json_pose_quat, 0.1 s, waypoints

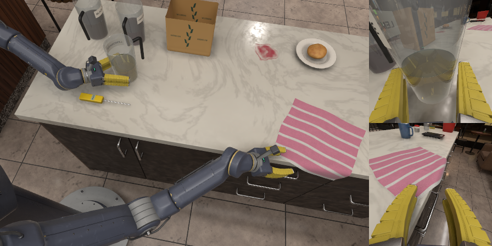R 840 -519 22, 77 -50 -40, -55 -84 -1, 61. L 638 209 46, 93 -30 -20, -31 -95 0, 110. Camera 347 -480 922, 32 33 -89, 75 -66 2
{"right": {"position": [0.840, -0.519, 0.022], "rotation": [0.150, 0.802, -0.242, 0.525], "gripper": 0.061}, "left": {"position": [0.638, 0.209, 0.046], "rotation": [0.099, 0.765, -0.122, 0.624], "gripper": 0.110}}

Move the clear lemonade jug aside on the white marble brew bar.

{"right": {"position": [0.839, -0.518, 0.018], "rotation": [0.154, 0.805, -0.239, 0.521], "gripper": 0.060}, "left": {"position": [0.600, 0.222, 0.058], "rotation": [0.098, 0.766, -0.123, 0.624]}}
